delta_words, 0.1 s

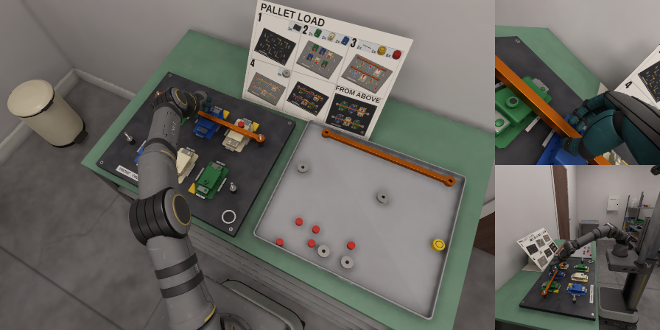R -193 803 575, -5 100 3, 48 0 88, 18, tips 12 24 104, 20 55 105, 5 55 105. Base. Camera 869, -6 90 44, 100 7 0

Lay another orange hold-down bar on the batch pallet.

R right 0 open 3t501498500i500501500m500501500 B500500500
